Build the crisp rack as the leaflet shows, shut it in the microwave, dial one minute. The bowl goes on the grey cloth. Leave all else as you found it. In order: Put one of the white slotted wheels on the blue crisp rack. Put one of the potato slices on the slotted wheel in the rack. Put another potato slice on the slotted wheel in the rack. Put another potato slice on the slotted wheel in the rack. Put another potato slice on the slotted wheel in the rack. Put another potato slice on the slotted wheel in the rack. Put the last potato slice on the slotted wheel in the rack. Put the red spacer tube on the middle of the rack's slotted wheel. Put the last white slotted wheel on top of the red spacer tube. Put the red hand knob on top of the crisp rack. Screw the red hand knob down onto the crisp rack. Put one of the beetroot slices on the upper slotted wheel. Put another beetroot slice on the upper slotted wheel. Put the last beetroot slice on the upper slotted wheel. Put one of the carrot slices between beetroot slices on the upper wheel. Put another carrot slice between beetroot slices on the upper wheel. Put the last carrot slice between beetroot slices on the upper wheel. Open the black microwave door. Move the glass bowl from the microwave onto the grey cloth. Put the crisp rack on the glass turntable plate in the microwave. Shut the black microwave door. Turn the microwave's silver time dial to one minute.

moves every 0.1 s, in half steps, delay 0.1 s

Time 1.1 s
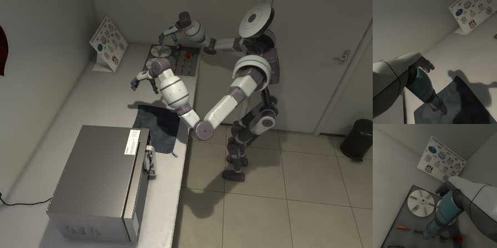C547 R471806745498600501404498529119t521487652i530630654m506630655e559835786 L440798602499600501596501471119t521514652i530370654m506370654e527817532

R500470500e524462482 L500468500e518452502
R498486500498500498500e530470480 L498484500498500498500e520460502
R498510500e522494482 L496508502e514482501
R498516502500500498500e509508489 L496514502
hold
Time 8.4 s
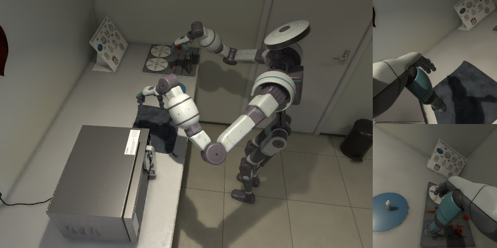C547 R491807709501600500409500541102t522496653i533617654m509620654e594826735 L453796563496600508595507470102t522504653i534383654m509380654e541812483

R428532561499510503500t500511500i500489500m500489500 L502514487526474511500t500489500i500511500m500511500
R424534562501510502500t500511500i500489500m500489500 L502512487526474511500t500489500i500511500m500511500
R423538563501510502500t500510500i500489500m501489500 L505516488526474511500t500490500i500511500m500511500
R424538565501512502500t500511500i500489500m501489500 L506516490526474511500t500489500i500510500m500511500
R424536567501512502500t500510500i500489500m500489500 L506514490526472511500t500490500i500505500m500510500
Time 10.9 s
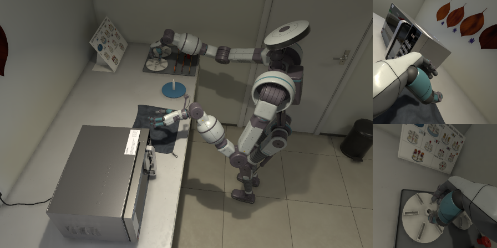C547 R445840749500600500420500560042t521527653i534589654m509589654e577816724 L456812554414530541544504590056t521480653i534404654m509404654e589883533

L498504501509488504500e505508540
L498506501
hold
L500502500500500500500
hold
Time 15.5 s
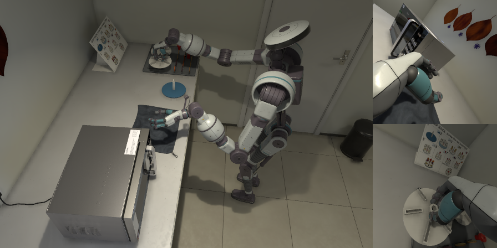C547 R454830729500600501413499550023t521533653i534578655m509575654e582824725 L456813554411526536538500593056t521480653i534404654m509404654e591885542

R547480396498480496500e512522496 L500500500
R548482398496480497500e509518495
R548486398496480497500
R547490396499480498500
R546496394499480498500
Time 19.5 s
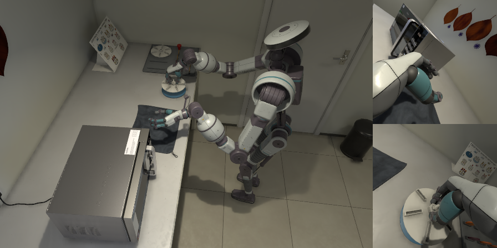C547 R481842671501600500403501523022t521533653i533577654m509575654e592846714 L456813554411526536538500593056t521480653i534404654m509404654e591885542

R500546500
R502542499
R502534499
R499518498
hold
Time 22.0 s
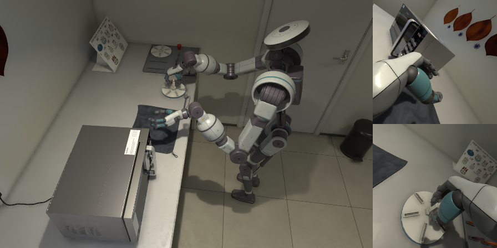C547 R481839671500600500403500523026t522537652i533582654m509584653e590843715 L456813554410526536538500593056t521480653i534404654m509404654e591885542

R517426545m500502501
R528460575500498500500
R536490599500496500500
R540500606
R539500604500498500500
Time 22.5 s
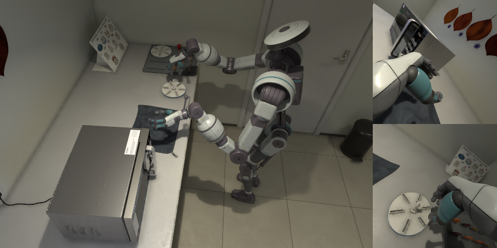C547 R486826685500600500402500522036t522530654i534586655m509586655e593840723 L456813554411526536538500593056t521480653i534404654m509404654e592885542

R538502602500498500500
R539506599499496498500
R538508602499496498500e565492554
R538508602500496500500
R539508604
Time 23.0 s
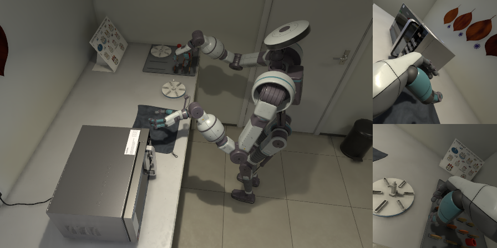C547 R497827714500600500402500519036t522530654i534586655m509586655e613839740 L456813554411526537538500593056t521480653i534404654m509404654e591885542

R541508603500496500500
R540508601
R538510602500496500500
R538510602
R538510602500498500500
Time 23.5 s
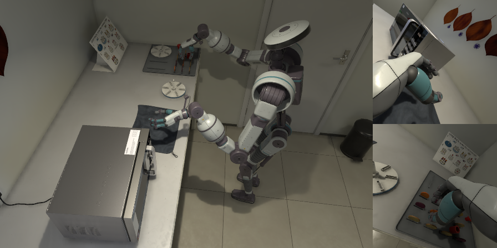C547 R507830741500600500401500515036t522530654i534586655m509586655e629837750 L456813554411526537538500593056t521480653i534404654m509404654e591885542

R538512602500498500500
R534526591500496500500
R529548573
R520558546
R508552523502500499500
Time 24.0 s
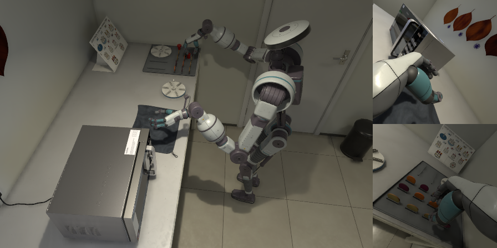C547 R516837763500600499401500513036t522530654i534586655m509586655e642836754 L456813554411526536538500593056t521480653i534404654m509404654e591885542

R501532506
hold
hold
hold
hold
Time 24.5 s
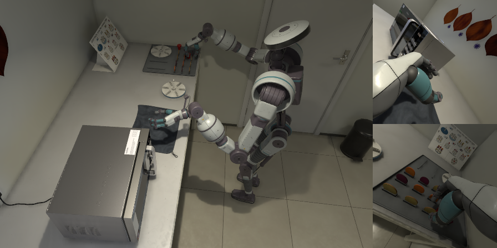C547 R517843765500600500401500512036t522530654i534586655m509586655e644838753 L456813554410526536538500593056t521480653i534404654m509404654e591885542

R499516498t500506500i500496500m500496500
R499532498t500507500i500494500m500495500
R499540498t500507500m500495500
R500532500t500506500i500494500m500495500
R500518500t500505500i500494500m500495500
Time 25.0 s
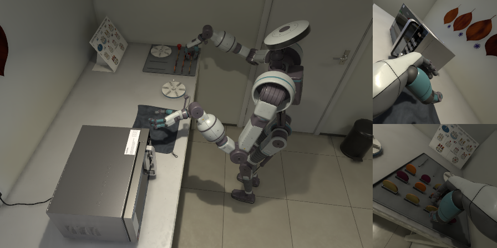C547 R517849765500600500401500513024t522537654i534581655m509581655e645840752 L456813554411526536538500593056t521480653i534404654m509404654e591885542

R500508500t500505500i500494500m500495500
Rt500505500i500494500m500495500
Rt500505500i500494500m500495500
R500500500t499506500i500494500m500495500
Rt499506500i500494500m500495500
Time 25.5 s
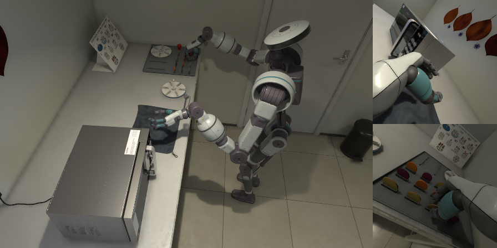C547 R517850765500600500401500513008t522544654i534572655m509574655e646840752 L456813554410526536538500593056t521480653i534404654m509404654e591885542

Rt500506500i500494500m500495500
Rt500501500i499498500m500495500
Rt500501499i499499499m500497500
Rt500508497i499495498m500498498
Rt501514496i499493498m500497498
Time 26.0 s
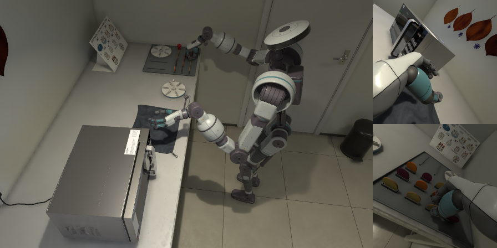C547 R517850764500600500401500513001t521546654i534568655m509568655e646840752 L456813554410526536538500593056t521480653i534404654m509404654e591885542

Rt502517495i499492497m499496497
hold
Rt501514495i498492497m499495497
R500496500
R499480498
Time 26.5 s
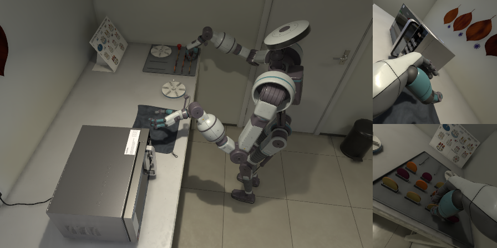C547 R517850765500600500401500513000t521549653i535567655m509569654e646840752 L456813554410526536538500593056t521480653i534404654m509404654e591885542

R499458498
R495432494
R489420483500496500500
R479436464500484500500
R471464445500470500500
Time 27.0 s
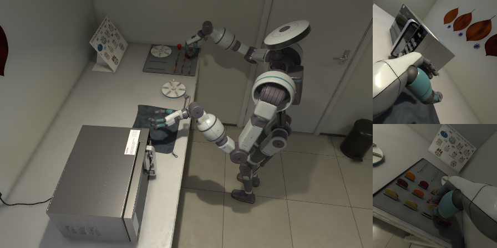C547 R514835761500600500400500508000t521549653i534567655m509569654e639835754 L456813554410526536538500593056t521480653i534404654m509404654e591885542

R462488432499462498500
R458492425499462498500
R456496421498462501500
R456496421498462501500
R456498421500462500500
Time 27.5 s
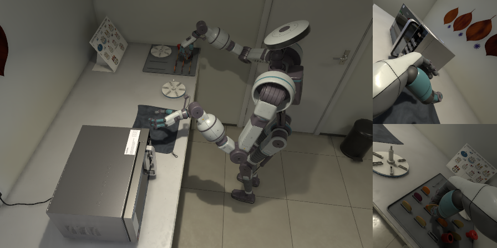C547 R504833742500600500403500474000t521549653i534567655m509569654e626834750 L456813554410526536538500593056t521480653i534404654m509404654e591885542

R457496423500462500500
R457498423498462501500
R458498425498462501500
R459498427500462500500
R463500429500462500500
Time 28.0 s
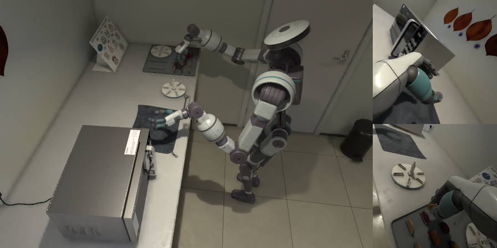C547 R493832722500600501418500443000t521549653i534567655m509569654e610832743 L456813554410526536538500593056t521480653i534404654m509404654e591885542

R463498434498462501500
R465500437497464499500
R462498432500464500500
R458498425500464500500
R454498413500464500500
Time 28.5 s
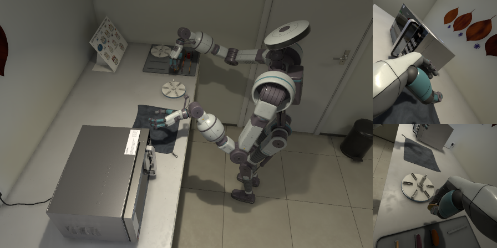C547 R483832704500600500441500419000t521549653i534567655m509569654e594828734 L456813554410526536538500593056t521480653i534404654m509404654e591885542

R450498409500464500500
R450498409500464500500
R453498416500462500500
R459500422500462500500
R462508427500464500500e443462451
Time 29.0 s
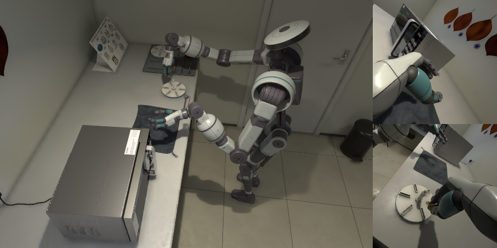C547 R471832682501600500471500404000t521549653i534567655m509569654e575820719 L456813554410526536538500593056t521480653i534404654m509404654e591885542

R467526441500472500500e461462473
R476546458500480500500e480470492
R487550480e497490499
R497542495499498503500
R503524501
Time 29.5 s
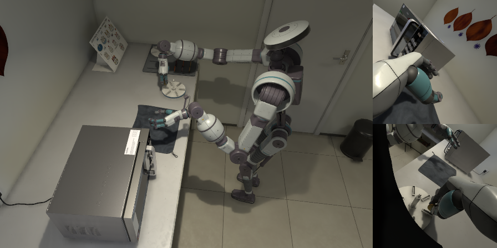C547 R465840672501600500487501401000t521549653i534567655m509569654e569814715 L456813554410526536538500593056t521480653i534404654m509404654e591885542

R501510502
hold
Rt503514496
hold
hold
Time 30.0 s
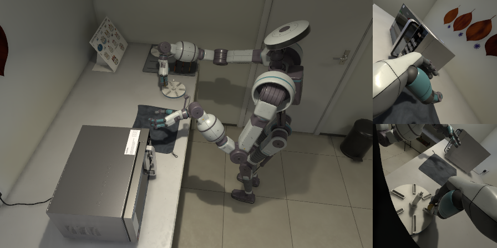C547 R466843672500600500486500401000t521549653i534567655m509569654e571816715 L456813554410526536538500593056t521480653i534404654m509404654e591885542

Re500488509
Re501470524
R500498500e503456535
Re503452537
Re503450535
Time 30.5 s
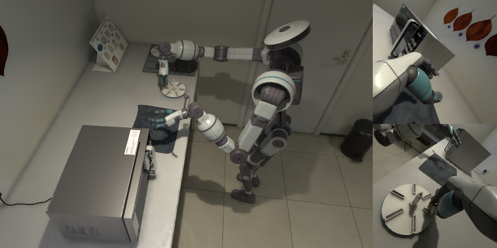C547 R466843672500600501486501401000t521549654i534567655m509570654e571808721 L456813554411526536538500593056t521480653i534404654m509404654e591885542

Re503446532
Re502446529
Re501446524
Re500446521
Re499444516
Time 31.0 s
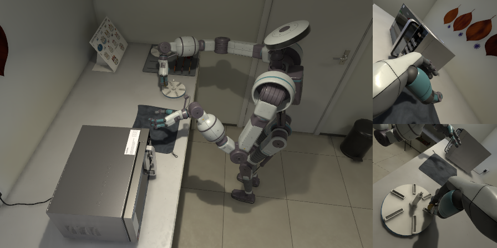C547 R466843672500600501486501401000t521549654i534567655m509570654e572794728 L456813554410526536538500593056t521480653i534404654m509404654e591885542

Re499444514
Re497444511
Re495444507
Re496444505
Re496444500
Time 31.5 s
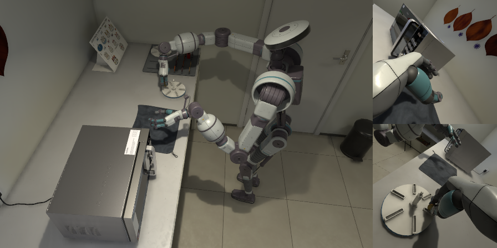C547 R466842672500600500486500401000t521549654i534567655m509570654e571779730 L456813554410526536538500593056t521480653i534404654m509404654e591885542

hold
hold
hold
hold
hold
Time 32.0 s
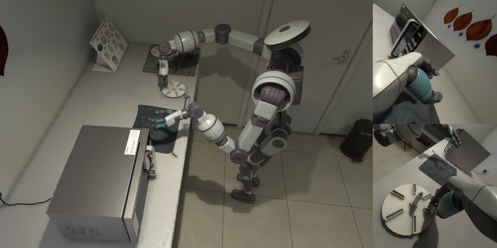C547 R466843672500600500486500401000t521549654i534567655m509570654e571775730 L456813554410526536538500593056t521480653i534404654m509404654e591885542

hold
R500504500e498494501
R501508502
R501512502
R501512502500502500500
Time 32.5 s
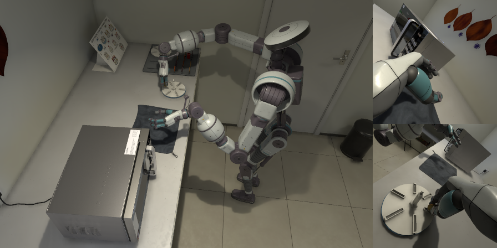C547 R466844672500600500486500401000t521549654i534567655m509570654e571775731 L456813554410526536538500593056t521480653i534404654m509404654e591885542

R501512502
R502512499
R500512500
R500512500
R500510500
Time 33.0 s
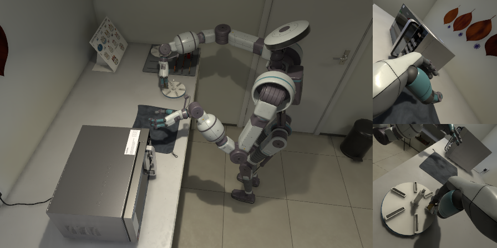C547 R466847672500600500485500401000t521549654i534567655m509569654e571776731 L456813554410526536538500593056t521480653i534404654m509404654e591885542

R500506500
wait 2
Rt502513496m500495498
Rt501506498i499496498m500497499
Rt500499500i500501500m499500500
Rm500501500
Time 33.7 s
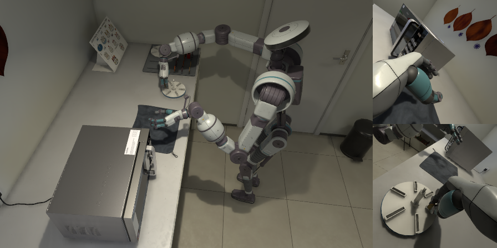C547 R466848672500600500485500401000t521548654i535568655m509569654e571777731 L456813554410526536538500593056t521480653i534404654m509404654e591885542

Ri500501500m500501500
Rt500499500i500501500m500501500
Ri500502500m500502500
Rt500494500i500506500m500506500
Rt500491499i499508499m500509500
Rt500490499i499510499m500511500
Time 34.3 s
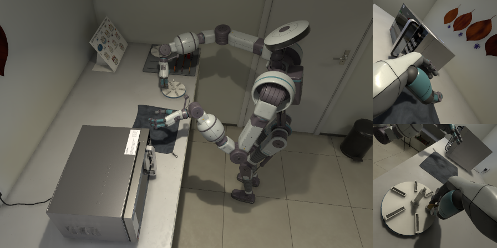C547 R466848672500600500485500401009t521544654i535573655m509574654e571777731 L456813554410526536538500593056t521480653i534404654m509404654e591885542

Rt500490500i499509500m500510500
hold
Ri500503500m500502500
Rm500499500
Rm500498500
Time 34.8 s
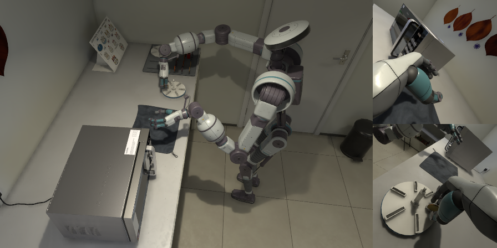C547 R466848672500600500485500401031t521533654i534583654m509585654e571777731 L456813554410526536538500593056t521480653i534404654m509404654e591885542

hold
hold
R500488500
R500470500
R500448509500504500500e506468508
R505434522500508500500e515460519
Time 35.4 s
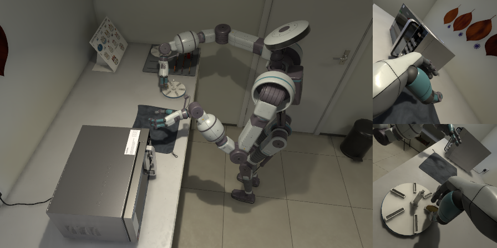C547 R466842673500600500484500401030t521532654i534583654m509584654e571774731 L456813554410526536538500593056t521480653i534404654m509404654e591885542

R510444549500516500500e530464536
R516474573499528498500e546480553
R520494594499536498500e560488563
R522500602500536500500e565490563
R521498604498534501500e565490559
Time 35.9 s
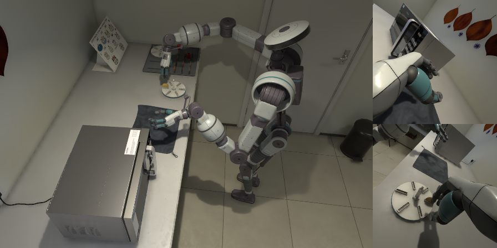C547 R470835692500600500461501408030t521532654i534583654m509584654e584768744 L456813554411526537538500593056t521480653i534404654m509404654e591885542

R521498604498534501500e564490552
R520498598500534500500
R517494588500536500500
R516498582500536500500e553486536
R517500584500536500500e552482534
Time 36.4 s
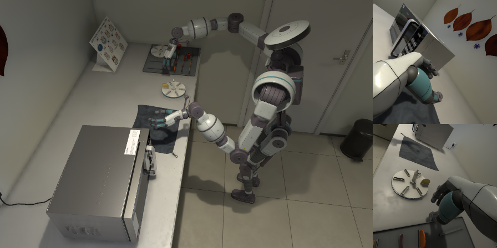C547 R475834716500600499434500425030t521532654i534583654m509584654e598766756 L456813554411526536538500593056t521480653i534404654m509404654e591885541

R517494588501536502500e553480531
R519496592500538500500e552484529
R520494594500538500500e550484526
R521498595502536499500e548486522
R518494594503536501500e544484520
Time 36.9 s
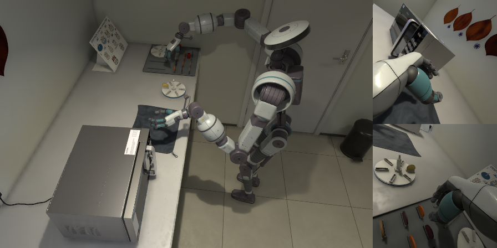C547 R480833740500600499413500450030t521532654i534583654m509584654e611761763 L456813554411526536538500593056t521480653i534404654m509404654e591885542

R519494596503538501500e542482519
R521498595500538500500e538486516
R521494595500536500500e539486513
R521492595501536502500e533484512
R522498597502538499500e530486509
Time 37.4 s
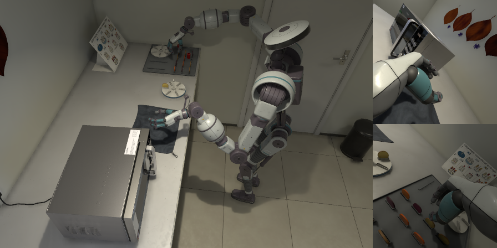C547 R485832765500600499402500482030t521532654i534583654m509584654e621758767 L456813554411526536538500593056t521480653i534404654m509404654e591885542

R520502594502538499500e524488508
R516504586503536501500e516488505
R514522574503530501500e511496503
R510540558500522500500e503510501
R506552537500512500500e496518500
